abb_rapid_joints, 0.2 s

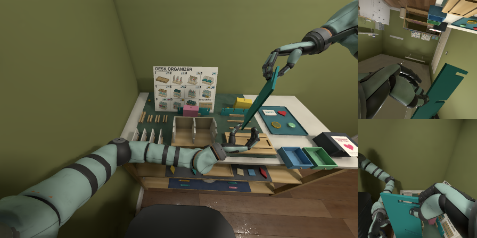R joints 82 73 -51 69 -75 117 120, 470 -269 1232, -51 36 -78, 49 87 8, 0, tips 12 32 104, 17 45 105, 3 45 105. L joints 62 10 -82 93 -74 -44 37, 395 -231 1073, 75 -41 52, 47 88 2, 31, tips 13 -18 104, 18 -61 106, 3 -61 106. Torso joints 285. Base. Camera 120 1 1412, 68 3 -74, 4 -100 0
T_ROB_R: MoveAbsJ [81.9,72.7,-51.3,69.2,-74.9,116.9,120.3], vmax, fine, tool0;
T_ROB_R: g_MoveTo 0.2;
T_ROB_R: Set_thumb [11.9,32.1,104.0];
T_ROB_R: Set_index [17.1,44.8,105.2];
T_ROB_R: Set_middle [2.7,45.0,105.2];
T_ROB_L: MoveAbsJ [61.7,10.3,-82.2,92.6,-74.1,-44.2,37.4], vmax, fine, tool0;
T_ROB_L: g_MoveTo 30.7;
T_ROB_L: Set_thumb [12.9,-17.8,104.1];
T_ROB_L: Set_index [17.6,-61.0,105.6];
T_ROB_L: Set_middle [3.4,-61.3,105.6];
Set_torso [284.7];
Set_base [0.0,0.0,0.0];

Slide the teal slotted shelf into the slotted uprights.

T_ROB_R: g_MoveTo 0.0;
T_ROB_R: Set_thumb [12.6,49.0,97.1];
T_ROB_R: Set_index [16.4,33.1,100.6];
T_ROB_R: Set_middle [3.3,39.5,102.7];
T_ROB_L: MoveAbsJ [61.9,9.3,-81.2,91.0,-74.1,-44.2,38.6], vmax, fine, tool0;
T_ROB_L: g_MoveTo 31.2;
T_ROB_L: Set_thumb [13.2,-17.3,103.9];
T_ROB_L: Set_index [17.6,-61.3,104.9];
T_ROB_L: Set_middle [3.4,-61.5,105.0];
